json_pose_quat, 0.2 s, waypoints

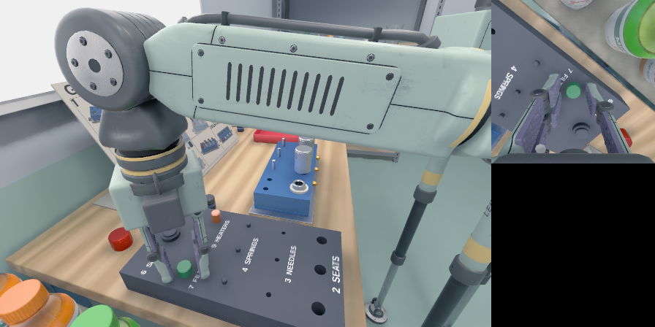R 591 429 20, 0 0 -100, 79 62 0, 33. Base. Camera 434 593 277, 30 -82 -48, -95 -31 -6
{"arm": {"position": [0.591, 0.429, 0.020], "rotation": [0.002, 0.438, 0.899, 0.000], "gripper": 0.033}, "base": [0.000, 0.000, 0.000]}

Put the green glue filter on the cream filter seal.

{"arm": {"gripper": 0.009}}
